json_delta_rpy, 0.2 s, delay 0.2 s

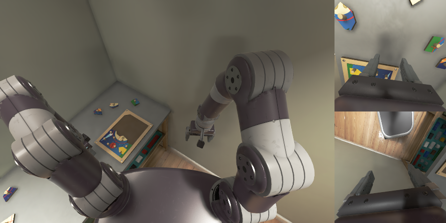R 327 -123 923, 0 0 -100, 0 100 0, 94. L 265 430 828, 1 2 -100, 47 88 2, 58. Base. Camera 13 6 1602, 56 3 -83, 6 -100 0

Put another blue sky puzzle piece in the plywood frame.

{"left": {"position": {"x": -30.8, "y": 50.5, "z": 0.3}, "rotation": {"roll": -0.1, "pitch": -0.8, "yaw": 14.3}}}
